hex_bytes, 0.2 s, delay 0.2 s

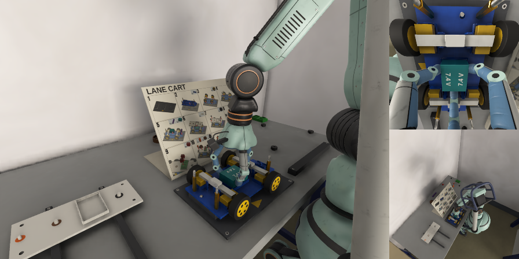R 107 305 446, -2 100 -1, -18 0 98, 55, tips 0 -34 147, 31 18 148, -33 19 146. Base. Camera 360, 0 37 93, 100 0 0

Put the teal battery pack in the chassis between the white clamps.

7FE7FF7EA800800800A8180073D8448EE8A285D724885850800800800
